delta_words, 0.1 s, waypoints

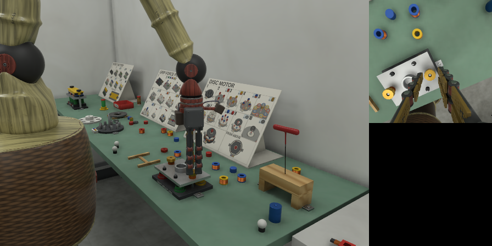R 18 359 801, 0 100 0, 17 -1 -99, 37. Base. Camera 449, 0 28 96, 100 1 0

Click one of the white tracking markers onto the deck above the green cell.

R right 30 up 20 near 30 ccw 6 B500500500
